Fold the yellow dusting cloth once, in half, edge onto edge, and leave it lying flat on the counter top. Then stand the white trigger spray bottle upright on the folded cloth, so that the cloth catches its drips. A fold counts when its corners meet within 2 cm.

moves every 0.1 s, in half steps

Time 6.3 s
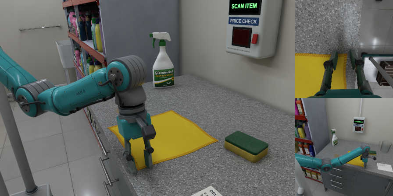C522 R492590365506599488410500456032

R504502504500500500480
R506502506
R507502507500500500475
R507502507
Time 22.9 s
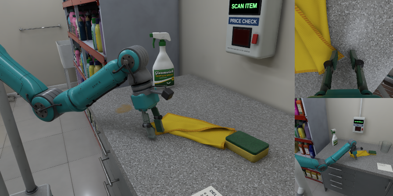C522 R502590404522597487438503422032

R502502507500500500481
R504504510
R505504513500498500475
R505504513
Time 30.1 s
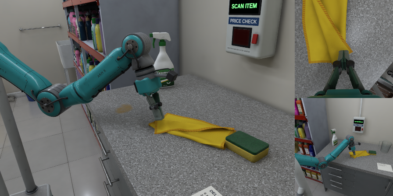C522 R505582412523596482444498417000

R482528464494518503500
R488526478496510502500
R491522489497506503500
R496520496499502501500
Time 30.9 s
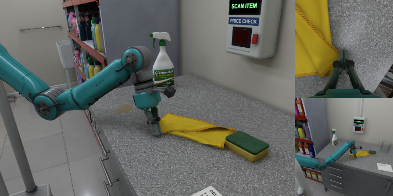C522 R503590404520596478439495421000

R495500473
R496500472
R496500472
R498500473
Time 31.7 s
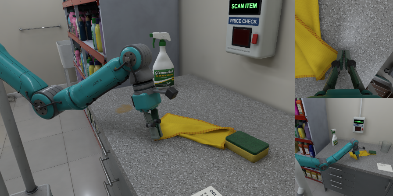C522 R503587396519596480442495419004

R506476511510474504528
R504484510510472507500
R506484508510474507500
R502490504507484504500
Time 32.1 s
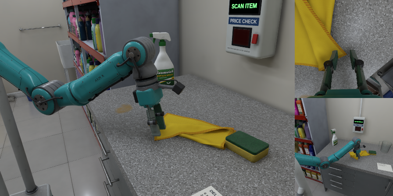C522 R505584398518598491459499409032

hold
hold
hold
R499514504500492500500
R500532506500486500500
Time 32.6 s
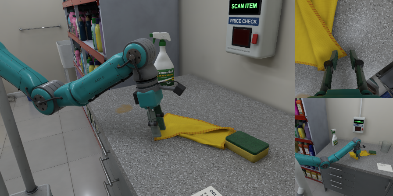C522 R505585398517598493464500407032

R502534504499490499500
R500522503499496499490
R499512504
R499504507500500500481
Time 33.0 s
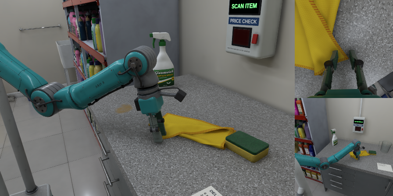C522 R505590399518598494468500405030

R499504510
R499504510500500500491
R500504511500500500496
R500504511500500500497
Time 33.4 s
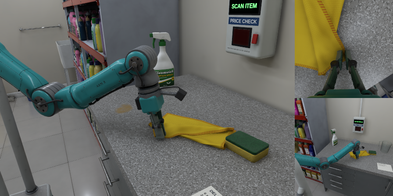C522 R506590401519598494468500405007

R499504510
R499502504500500500505
hold
R497502503500500500495
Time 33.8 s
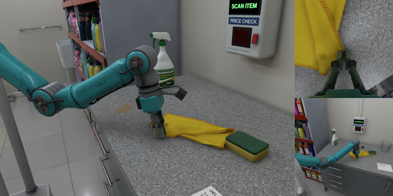C522 R506590402519598494469500405006

hold
hold
hold
hold
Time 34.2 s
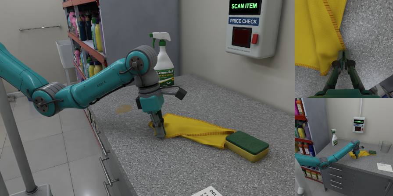C522 R506590402519598494469500405002

hold
R497500500
R499484504
R500466511501500499500
R502448524501500493500
R505442535501500490500
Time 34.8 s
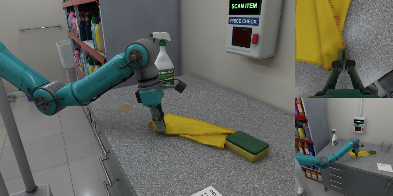C522 R507584405521598495469501405002

R511442552501498487500
R513446562501498487500
R513462562503500491500
R511478552503500494500
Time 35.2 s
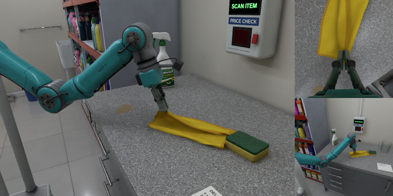C522 R510574417529596495469505405002

R506488531
R499494510501500499500
hold
hold
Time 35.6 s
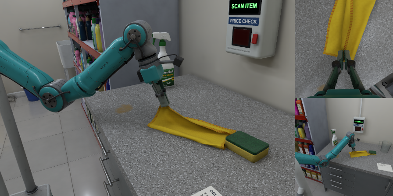C522 R511572421530595496470506405002

hold
R502508521501500501500
R507520542503500503500
R510530559503500506500
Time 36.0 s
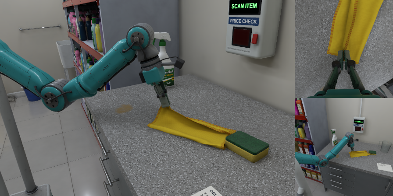C522 R512576427529596498470507405002

R510534562503500506500
R510534551503498503500
R508530535501500501500
R506530522501500501500
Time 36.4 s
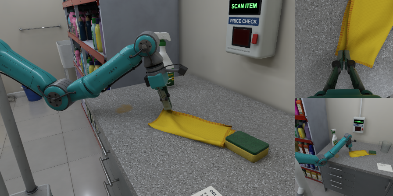C522 R515584437526597499470507405002

R505528513
R503516506
hold
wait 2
R497498500500500500511
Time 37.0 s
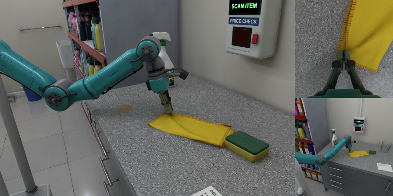C522 R516587438526597500470508405002

hold
hold
hold
hold
hold
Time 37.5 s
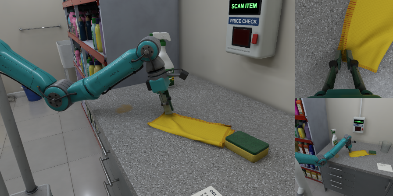C522 R516587438526597500470508405013

R503498506
R507502515
R512502525
R515498531
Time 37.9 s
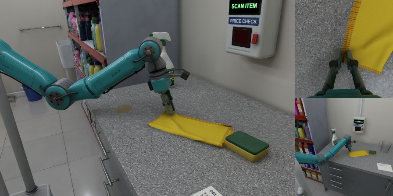C522 R518588441526597500470508405013

R513484527500500500509
R509460517500500497500
R518448498498504493512
R535458475495510485500
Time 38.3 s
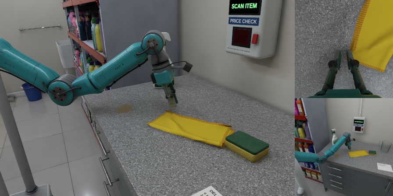C522 R521582444528596499469508405021

R546470458492514476505
R550482448491516472500
R551488444491516472500
R552490442489516471500
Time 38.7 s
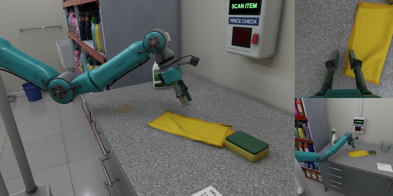C522 R533578434544589489460509409026

R552492442489518471500
R552496442489518471500
R554500443489516471500
R552504445489516471500
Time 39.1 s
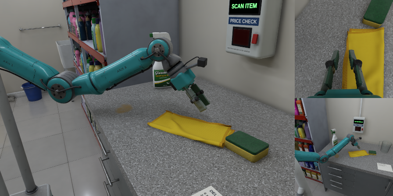C522 R545578421559577476450511414026

R550504445489518471500
R547504445489516471500
R540502452491514475500
R529502467494510480500
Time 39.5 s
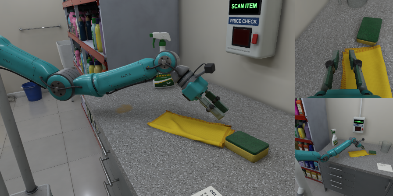C522 R556579410569562463443516420026

R515500481495506487500
R505498491
hold
hold
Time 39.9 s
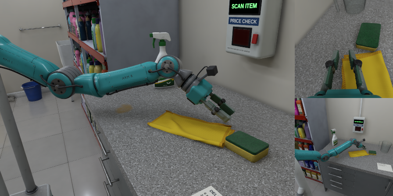C522 R558580407571558461442518421026

hold
R501502501511496505497
R503508503523492511494
R504510501529490513500
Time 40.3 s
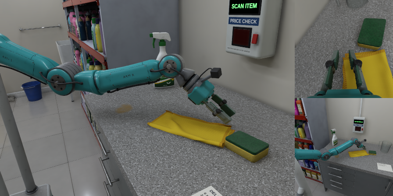C522 R559581407569565470444523421026

R504512504529490513500
R504514504523492511500
R503520503516496507500
R500520500
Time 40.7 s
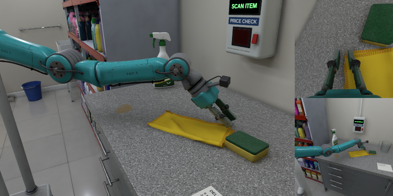C522 R561585408566573483445531422020

R497518500501498501489
R497514500
R500502500500500500495
R499500501
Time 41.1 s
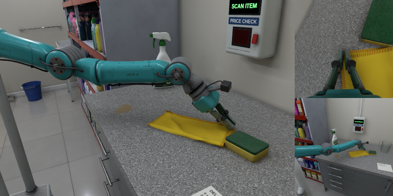C522 R561589408565574484445531422004

hold
hold
R496500502
R496500502500500500495
hold
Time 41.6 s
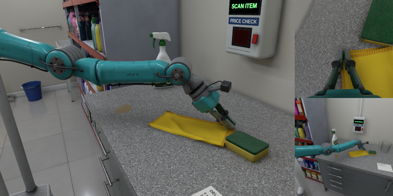C522 R561589408565574484445531422002

hold
hold
R497494497500500497500
R500488494498500496500
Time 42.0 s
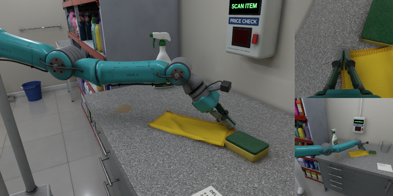C522 R561589408566573484446531422001

R501484490500500494500
R502486486498500493500
R504496484498500493500
R503504489
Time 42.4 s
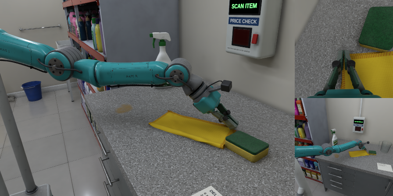C522 R563587405569570483447533422001

R498504493500500497512
R497500497
hold
hold
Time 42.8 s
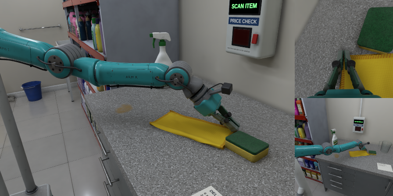C522 R563589404570570483447534422004

hold
hold
R494486500500500500505
R489466503
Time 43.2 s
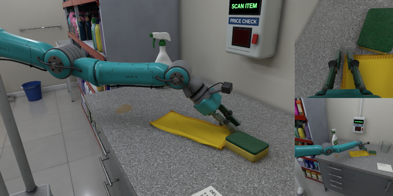C522 R563587404570570483447534422018

R486452503500500500504
R486450503
R489460503
hold
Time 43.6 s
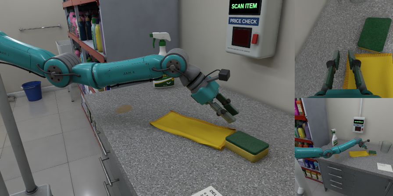C522 R561579404570570483447534422022

hold
R497496500
hold
R500508497498500496500
R507526493497500492500
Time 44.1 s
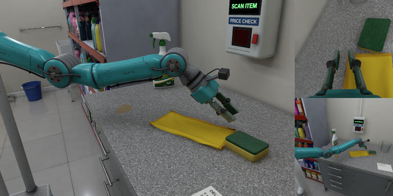C522 R561579404570569483448534422022

R510538493497500492497
R510536498498500493500
R512526508498500496491
R517510519
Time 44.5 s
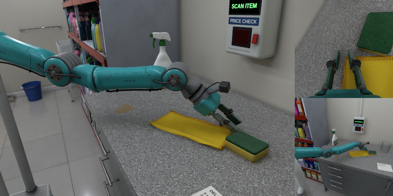C522 R564588404574565482449535421020

R512486522
R499460518500500500505
R486454520500494497507
R478452532500486492500
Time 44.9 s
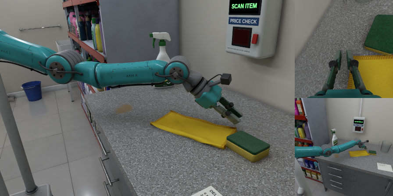C522 R565581408575564483451535420013

R471464542501478487500
R469470547501472484500
R466476550501470482500
R466478556501468482500
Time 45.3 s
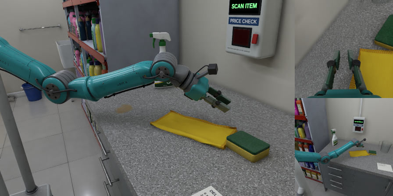C522 R558575418583556498471540413020

R467478555501466482500
R466476553499466480500
R466478553499468480500
R466478553501468482500
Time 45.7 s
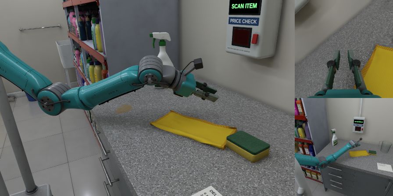C522 R552571428588546516495541409020

R469478553501466482508
R472478556501466482500
R475476559501466482519
R476478560501466482500
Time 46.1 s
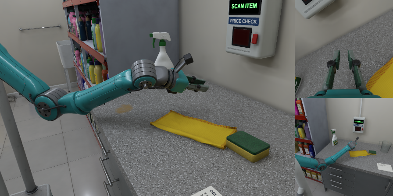C522 R545567442586533540525540412020

R479476560501468482530
R480476561501468482500
R482476560501466482516
R480478559501466482500
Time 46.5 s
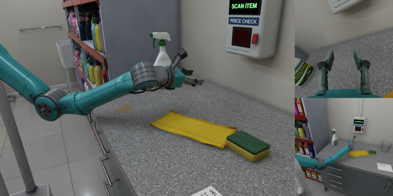C522 R542563454579523557548536420053

R477478559501468482514
R476478560501468482500
R475476561500468483507
R469478562500466483500
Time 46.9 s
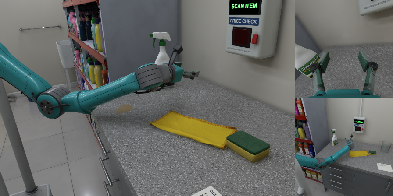C522 R537558469563512576572526436076

R461478562501466482500
R452478562501468482500
R446478565500468483500
R445478566500468483500
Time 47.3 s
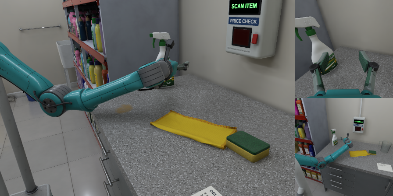C522 R527554483544505590588515456076

R445478564501468482500
R448480561500468483500
R453482555500472486500
R463486542500478489500
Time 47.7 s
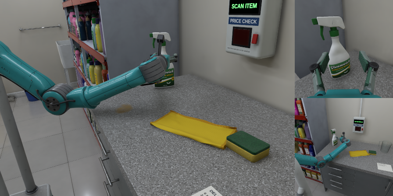C522 R516550496524501597597504476076

R474490528500484492500
R488494513
hold
hold
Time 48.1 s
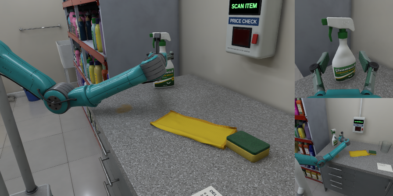C522 R513549500517500599599500483076

R499496521
R501496545500500500497
R503496561
R504498562500500500492
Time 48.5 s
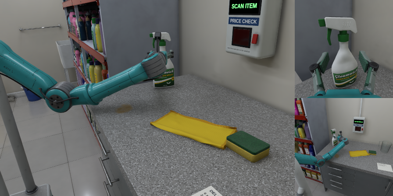C522 R514549508517500599599500483076

R506498558
R506496552500500500488
R505496547
R504496537
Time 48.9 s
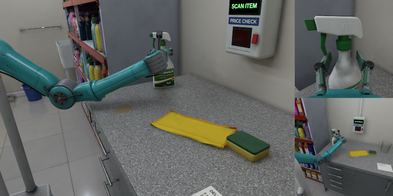C522 R516549520516500599599500484064

R501498523
hold
hold
R499496499500502500460
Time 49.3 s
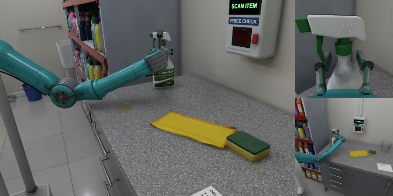C522 R516549523516500599599500484064

R497496500500502500460
R497496500500500500460
hold
R497496500501500499460
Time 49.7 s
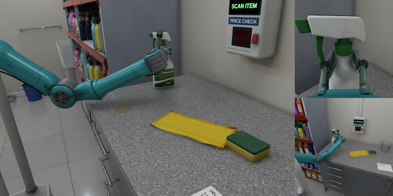C522 R516549523517500599599500483037

R497498500501500499463
R497496500
R497486500
R497474497
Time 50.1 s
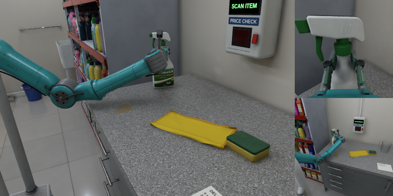C522 R516549523517500599599501483034

R500458492
R500454486
R500456483
R500464483
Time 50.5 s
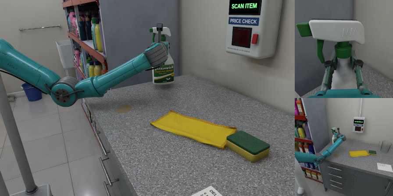C522 R517542521517500599599500483029

R498476490
hold
hold
hold
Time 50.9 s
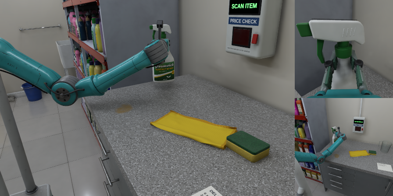C522 R517538519517500599599500483029

R501494479500506500500
R506494456500512500500
R510494432499518499500
R512492418500522500500
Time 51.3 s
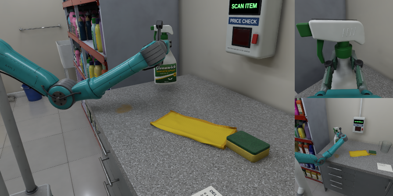C522 R519538508527500596596500473029

R513492411500524500500
R515494409500526500500
R513492408501526501500
R513492405501526501500
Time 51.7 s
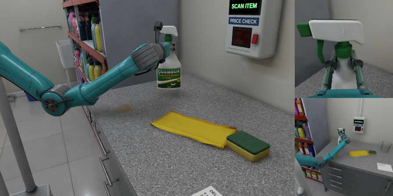C522 R523538487545500589589500455029

R515494406500524500500
R513494408500524500500
R513492408501526499500
R515492406501526499500
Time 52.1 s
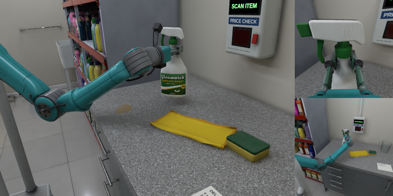C522 R526538466561500579579500439029

R515492406500526500500
R513492408500526500500
R513492408500526500500
R515492406501526501500
